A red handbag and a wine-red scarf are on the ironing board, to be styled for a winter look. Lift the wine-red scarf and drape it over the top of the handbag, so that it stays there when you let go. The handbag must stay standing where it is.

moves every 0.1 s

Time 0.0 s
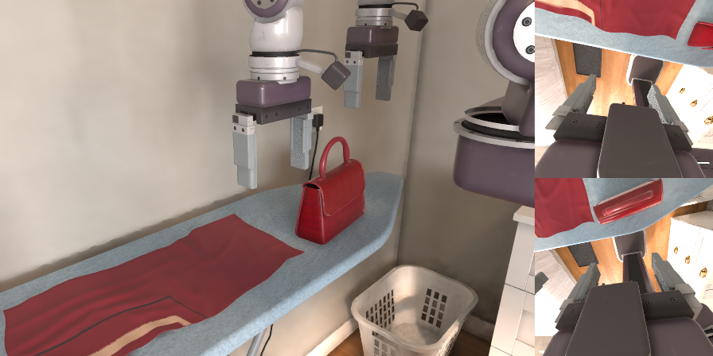C521 R544534438500600500571500570094e598434430 L500549382500600500571500570094e535433369

R502499500 L501499500500500500492
R506499504 L500503507
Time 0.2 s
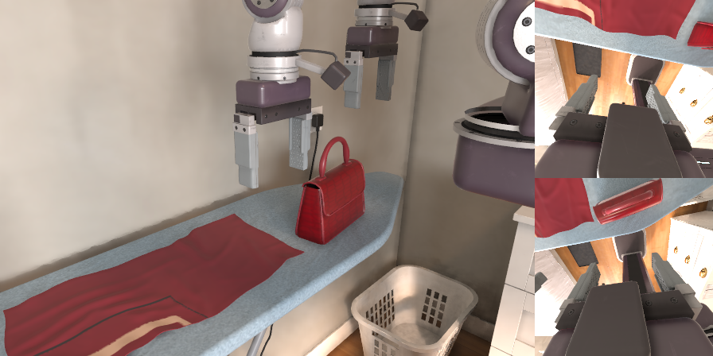C521 R545534438500600500571500570094e598433430 L500549382500600500571500570086e535433369

R514499512 L498509519500500500488
R522500519 L495516531500501500500
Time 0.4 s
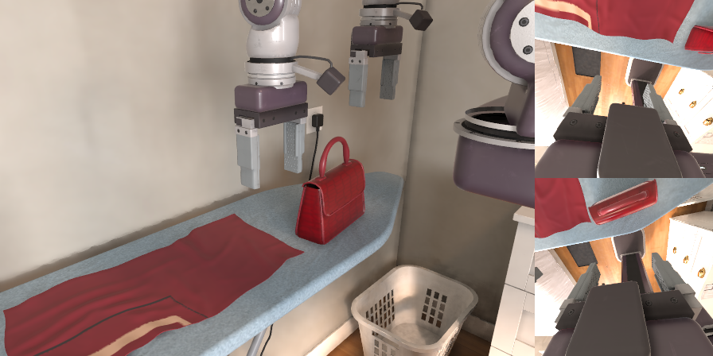C521 R548534441500600500571500570094e600433430 L499552388500600500571500570077e533435372

R527500525 L492522541500501501492
R531499527 L490525546500501501500
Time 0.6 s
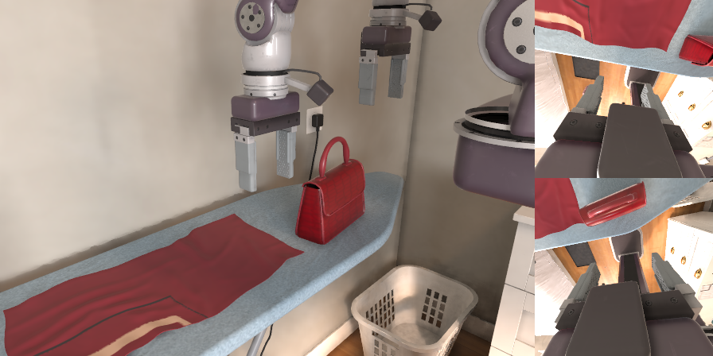C521 R554534447500600500571500570094e604431432 L497557397500600499572501569069e529439378

R532499527 L490525547501501500491
R532499528 L491525547
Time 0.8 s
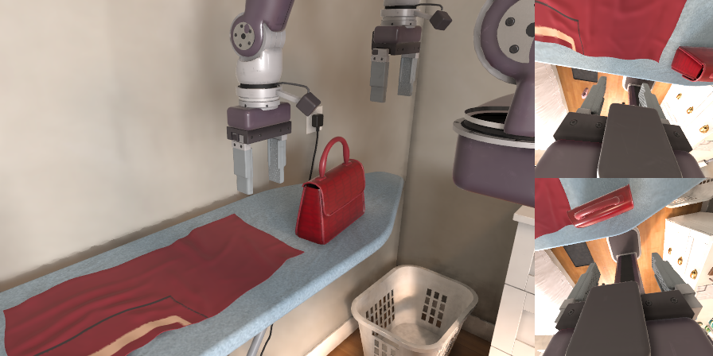C521 R561534453499600499571501570094e608430434 L494563407501600499572500569060e525445386

R532499529 L491525546501501501492
R531499528 L492526545
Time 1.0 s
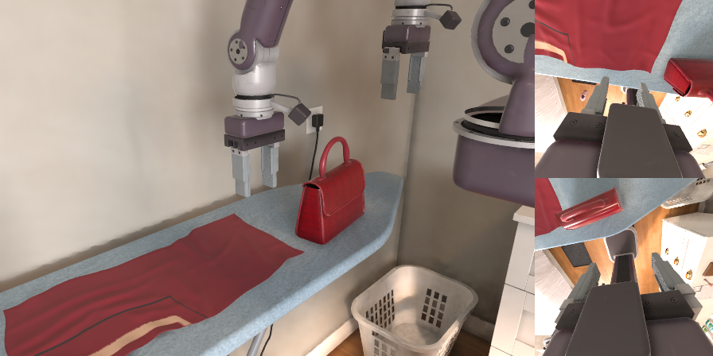C521 R568534459499600499571501570094e612429435 L492569417500600499573501569052e522451393

R531500527 L491527544502501501491
R531501527 L491528542
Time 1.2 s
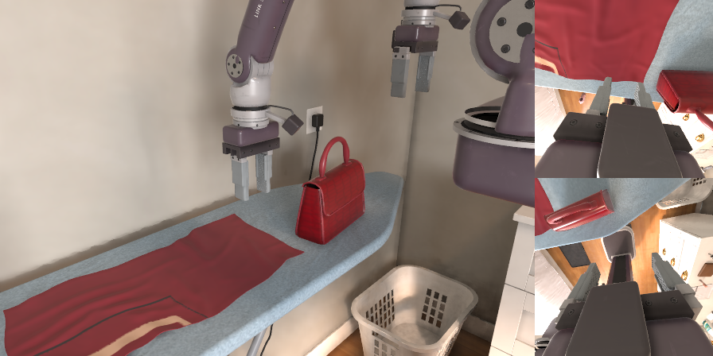C521 R574534465499600499571501570094e615429436 L490575427500600499573500568043e520458400

R531501527 L491531539501501501500
R530500526 L492534533501501501500
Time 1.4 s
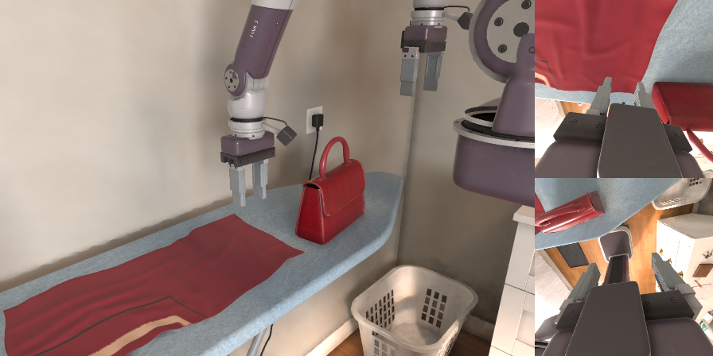C521 R581535471499600499571501570094e618428438 L488582435500600499574501568043e518466406

R527500524 L493536525
R523499520 L495534516
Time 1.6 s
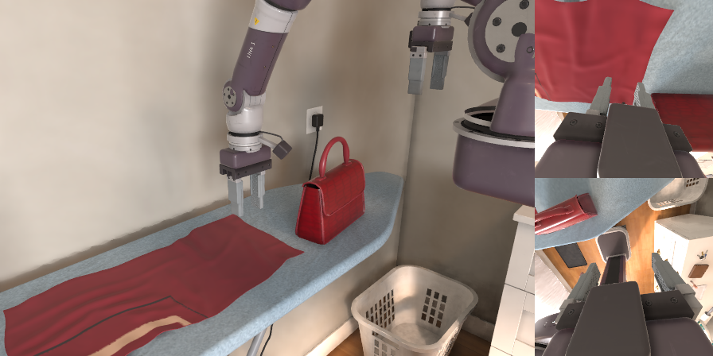C521 R586535476499600499571501570094e620428439 L487591440500600499574501568043e516475410

R520498516 L498530508501501500500
R514498510 L500519502
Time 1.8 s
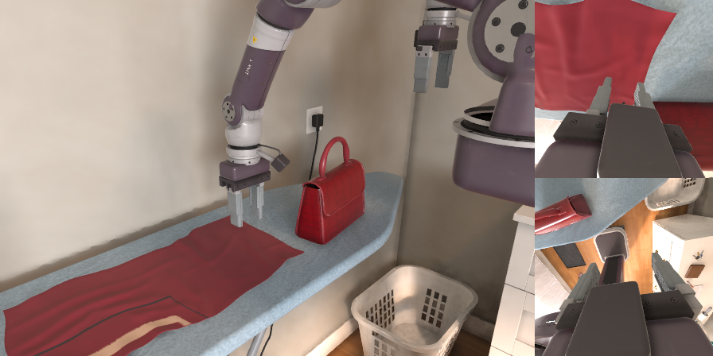C521 R590534479499600499571501570094e621428440 L487597441501600499574500567043e515482412

L500507500
L500501499501500501500
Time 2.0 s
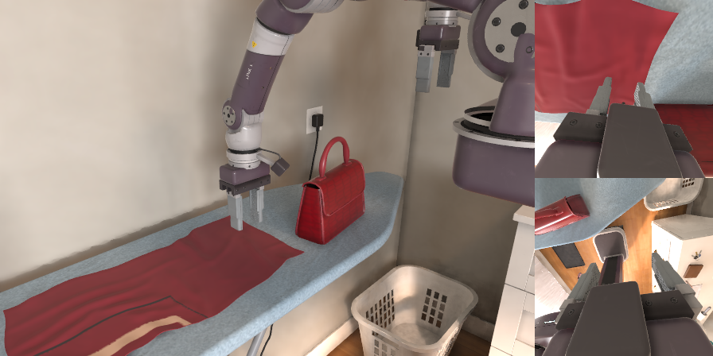C521 R591534479500600500571500570094e621428440 L486598442500600500574500567043e515484412

hold
hold
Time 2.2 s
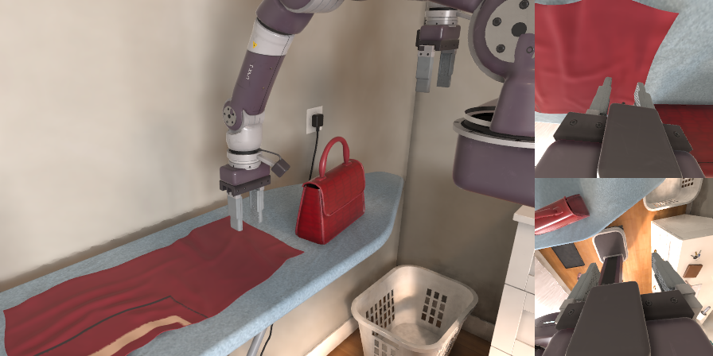C521 R591534479500600500571500570094e621428440 L486598442500600500574500567043e515484412

hold
hold
R501499499 L501498499
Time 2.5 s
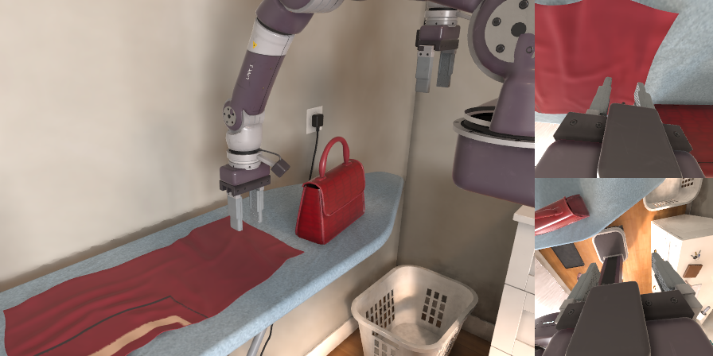C521 R591534479500600500571500570094e621428440 L486598442500600500574500567043e515484412

hold
hold
hold
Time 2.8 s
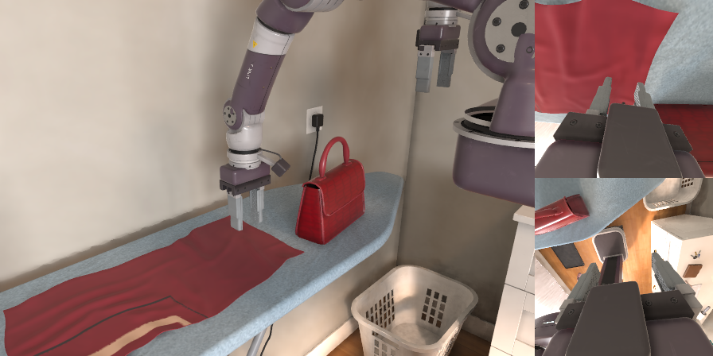C521 R591534479500600500571500570094e621428440 L487597441500600500574500567043e515483412

L502508500
L503522501
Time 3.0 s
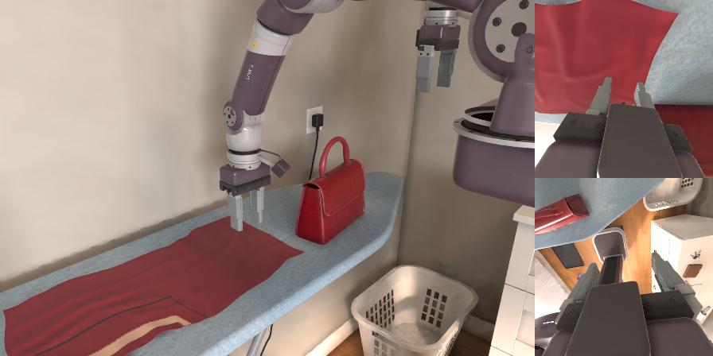C521 R591534479500600500571500570094e621428440 L487599442500600500574500567043e515485412

L503525501
L502518500
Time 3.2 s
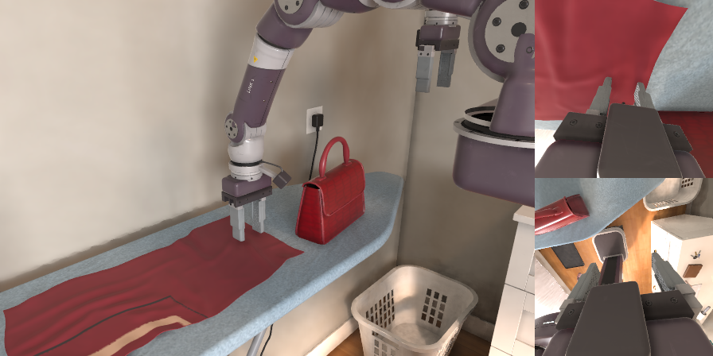C521 R591534479500600500571500570094e621428440 L487605442500600500574500567043e514490413

L501510500
L501506499
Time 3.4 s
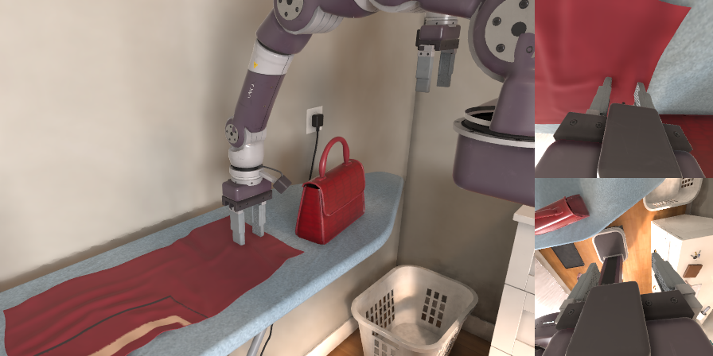C521 R591534479500600500571500570094e621428440 L487606442500600500574500567043e514491414

L501504499
L501502499
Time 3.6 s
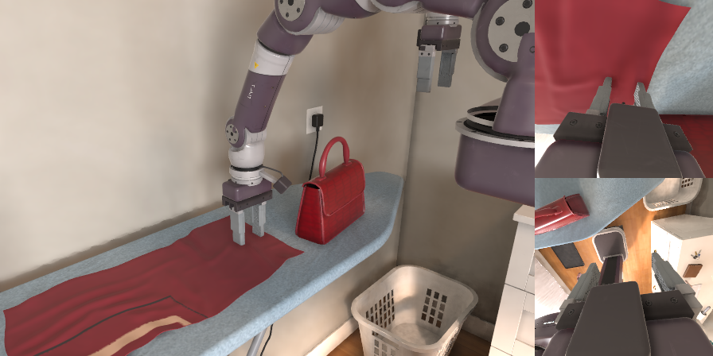C521 R591534479500600500571500570094e621428441 L487606442500600500574500567043e514492413

hold
hold
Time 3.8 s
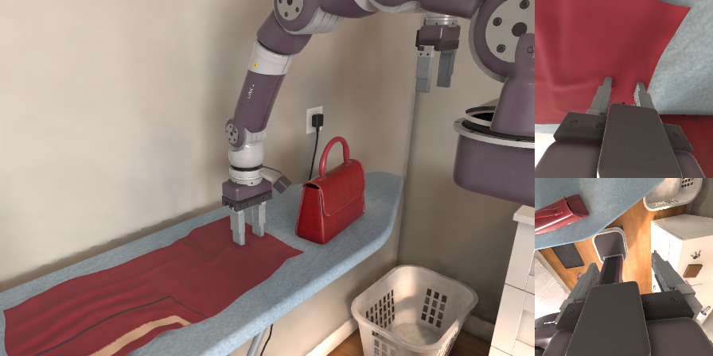C521 R591534479500600500571500570094e621428441 L487606442500600500574500567043e514491413

hold
L501502499500499500490
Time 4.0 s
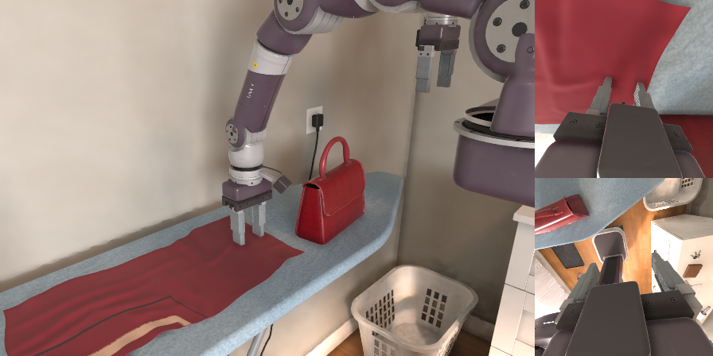C521 R591534479500600500571500570094e621428440 L487606442500600500574500567043e514491413

L501502499500499500490
L501502499500500500490
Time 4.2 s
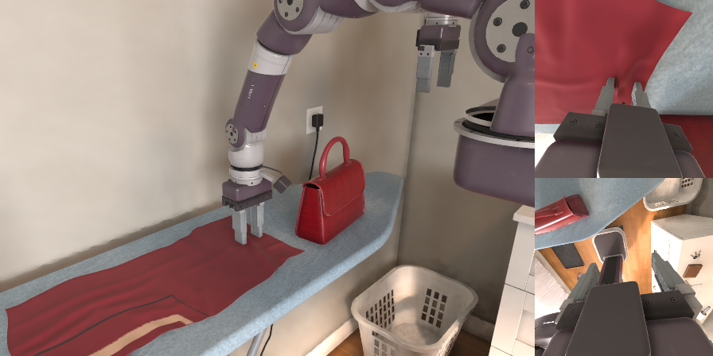C521 R591534479500600500571500570094e621428440 L487606442500600500574500567034e514491413

L501502499500500500490
L501502499500500500490
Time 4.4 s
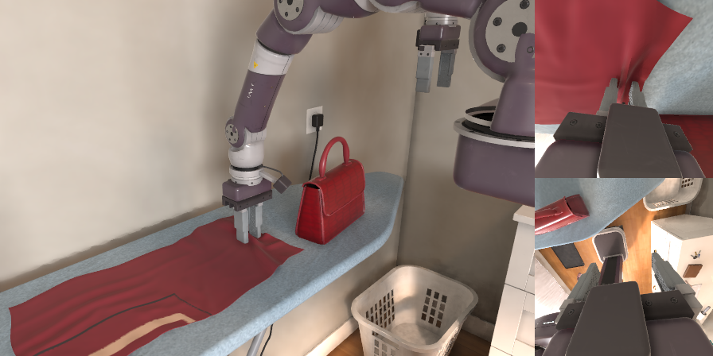C521 R591534479500600500571500570094e621428440 L487606442500600500574500567024e514491413

L501502498500500500490
L501502498500500500492
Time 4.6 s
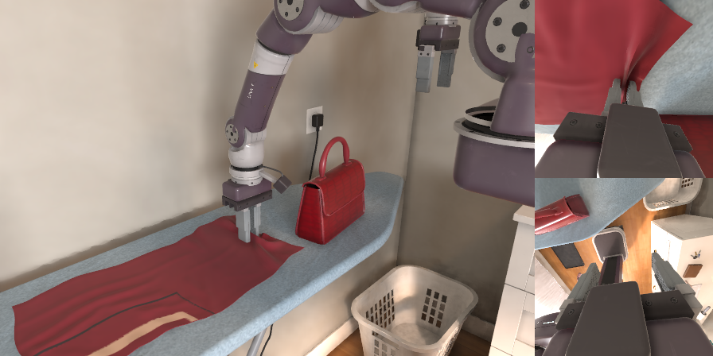C521 R591534479500600500571500570094e621428440 L487606442500600500574500567015e514491413

L501502498500500500493
hold
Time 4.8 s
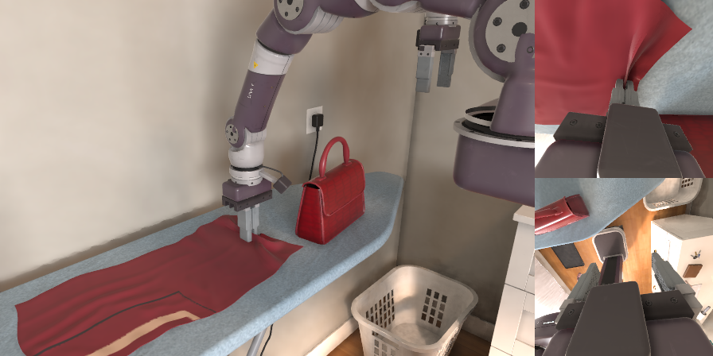C521 R591534479500600500571500570094e621428440 L487606442500600501574500567006e514491413

L501502499500500500495
hold
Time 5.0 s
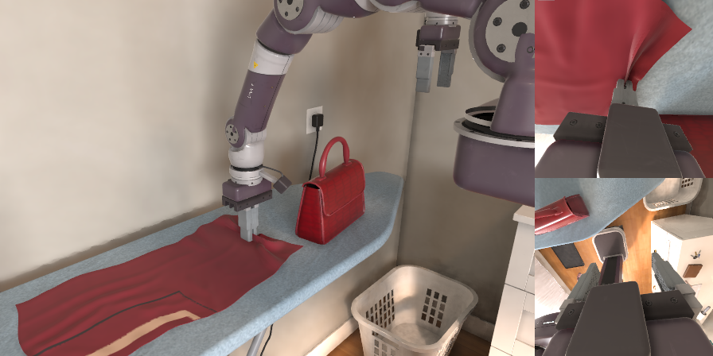C521 R591534479500600500571500570094e621428440 L487606442500600501574500567002e514491413

hold
L501500498
L501492498
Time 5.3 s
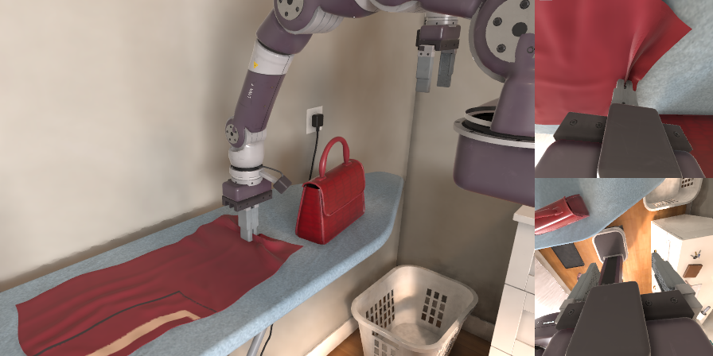C521 R591534479500600500571500570094e621428440 L487606442500600501574500567002e514491413

L500480499500501500500
L500467500500506500500
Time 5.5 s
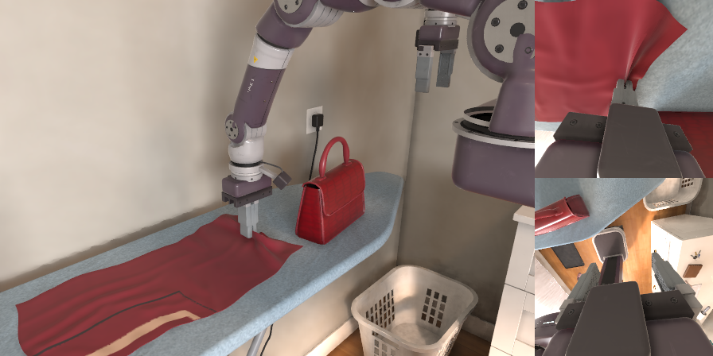C521 R590534480500600500571500570094e621428440 L487602442500600501574500567002e515487413

L501459499499511500500
L501453500499515500500
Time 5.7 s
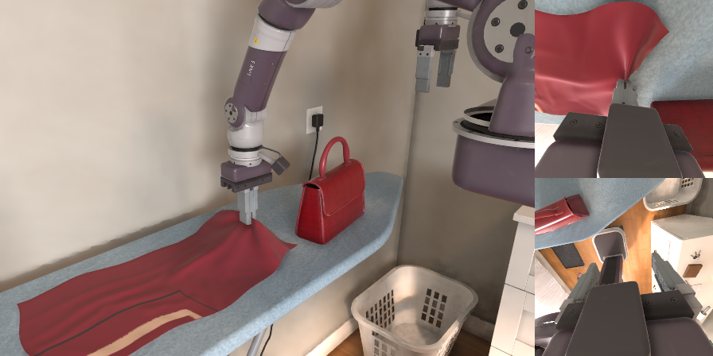C521 R591534479500600500571500570094e621428440 L487596442499600501578500563002e516480412

L501450501499517500500
L501450502500518500500
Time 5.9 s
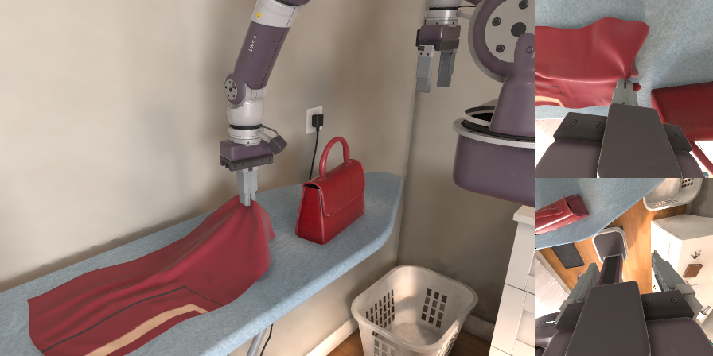C521 R591534479500600500571500570094e621428440 L487583442499600501587501550002e518472410

L502451504500518500500
L504450506500518500500
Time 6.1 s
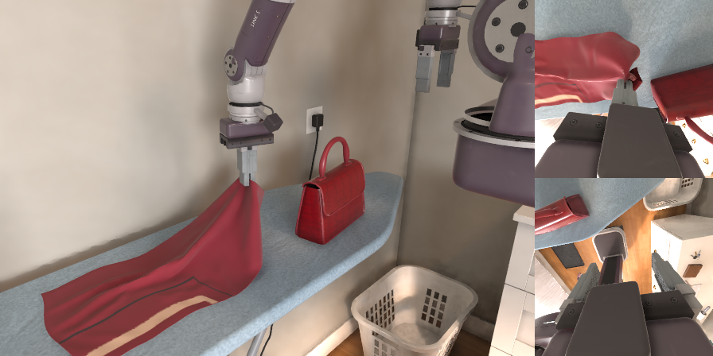C521 R591534479500600500571500570094e621428440 L487572443499600501593501538002e521464408

L506449508501518502500
L508451509503518503500
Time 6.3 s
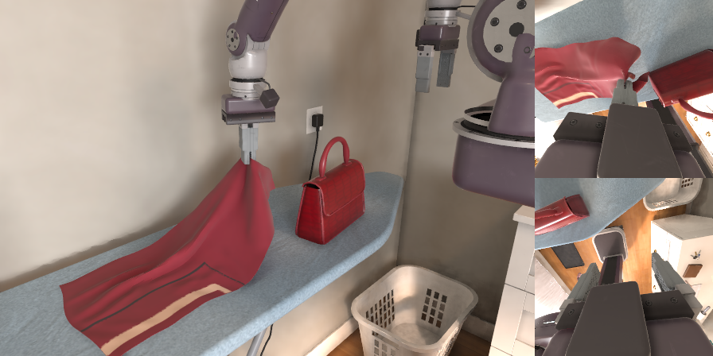C521 R591534479500600500571500570094e621428440 L489562445497600502597502525002e524457405

L509453510504518504500
L510453513504518505500
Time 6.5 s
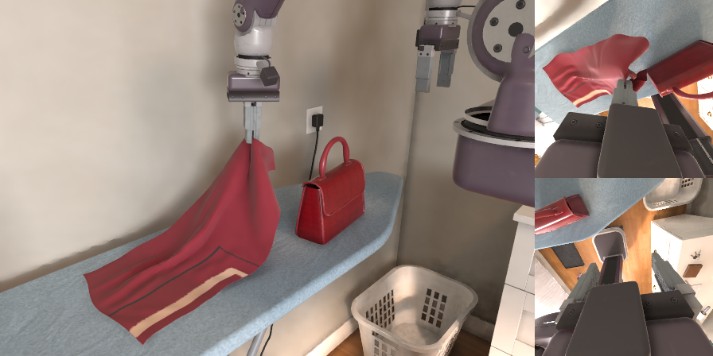C521 R591534479500600500571500570094e621428440 L490552447495600506599505512002e529450403

L511454515504518506500
L513455516505518506500
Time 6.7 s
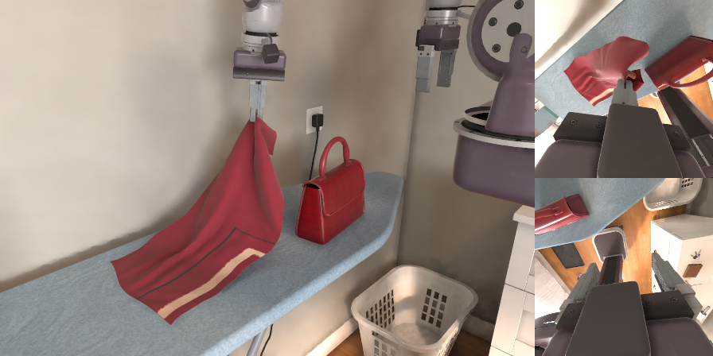C521 R591534479500600500571500570094e621428440 L493542451491599510600509499002e533445400

L515455517505518506500
L517456519505517506500
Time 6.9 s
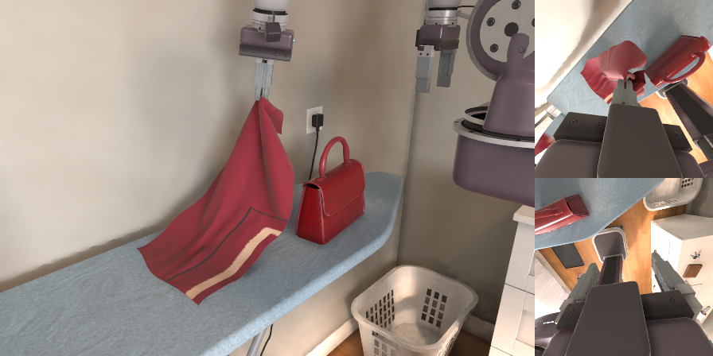C521 R591534479500600500571500570094e621428440 L496532455488598516598514486002e538440397

L517459520505517506500
L517460521505518507500
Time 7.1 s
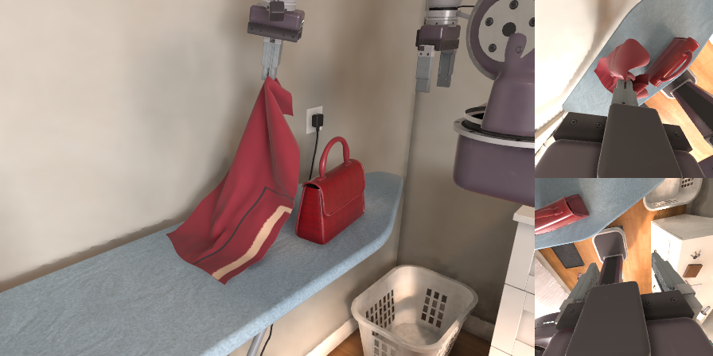C521 R591534479500600500571500570094e621428440 L500523459486597521595520474002e542436395

L517460523505518507500
L518459523505517507500
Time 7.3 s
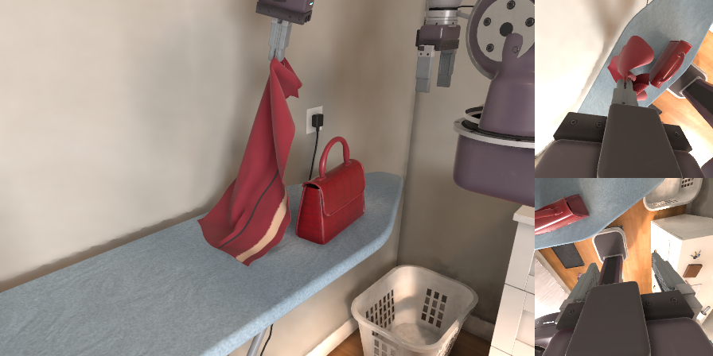C521 R591534479500600500571500570094e621428440 L503514464484595526589526462002e546434393

L518460522505516507500
L516465519505515506500
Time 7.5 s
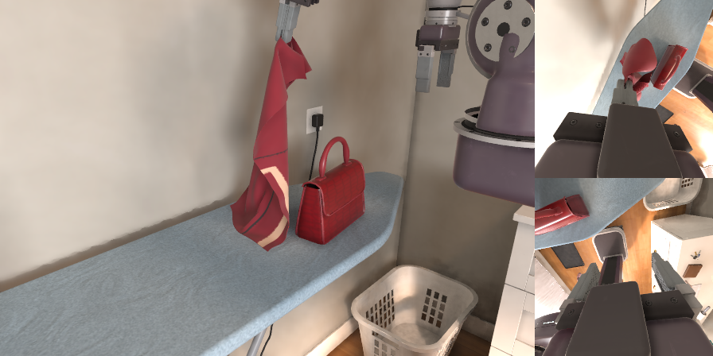C521 R591534479500600500571500570094e621428440 L507505469482593532582532452002e549432392

L514470516505512505500
L511476513506507504500
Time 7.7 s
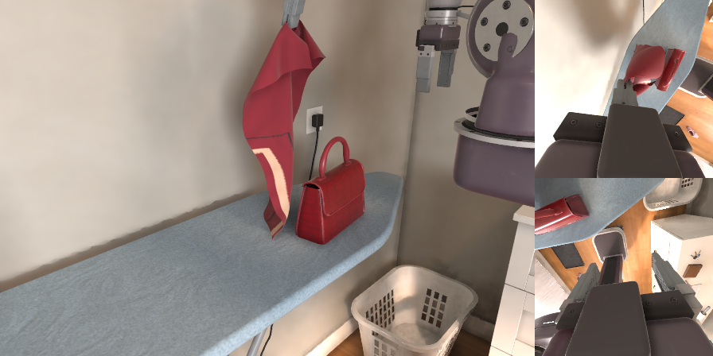C521 R591534479500600500571500570094e621428440 L510499473482591537576537446002e551431391

L508482509506502502500
L505490504
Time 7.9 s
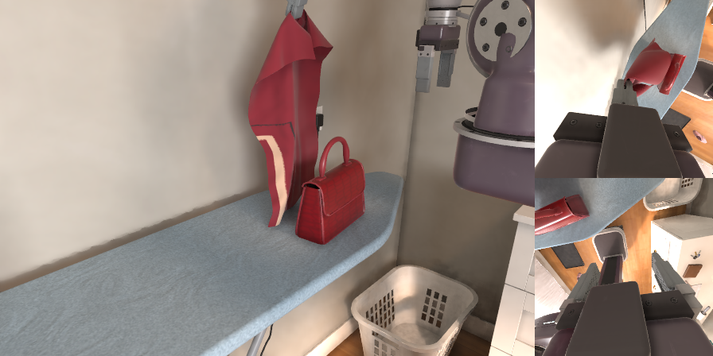C521 R591534480500600500571500570094e621428440 L512495476481589541574541446002e552430390

L502496500
hold
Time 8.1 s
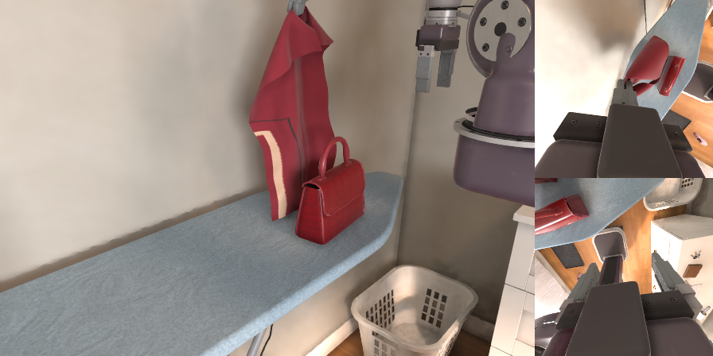C521 R591534479500600500571500570094e621428440 L513494476481589542574541447002e552430390

hold
hold
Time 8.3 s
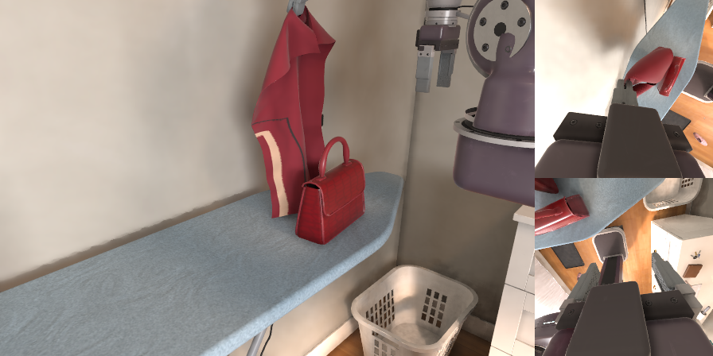C521 R591534480500600500571500570094e621428440 L513494476481589542574541447002e552430390

hold
L501499498
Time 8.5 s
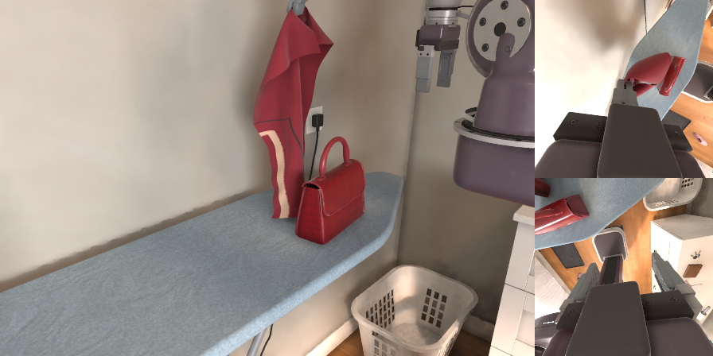C521 R591534479500600500571500570094e621428440 L513494476481589542574541447002e552430390

hold
hold
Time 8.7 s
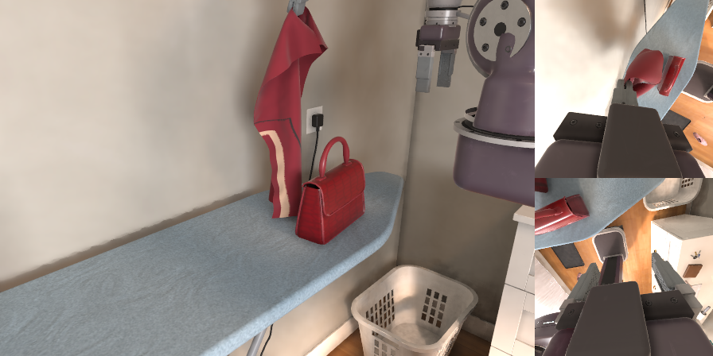C521 R591534479500600500571500570094e621428440 L513494476481589542574541447002e552430390

hold
hold
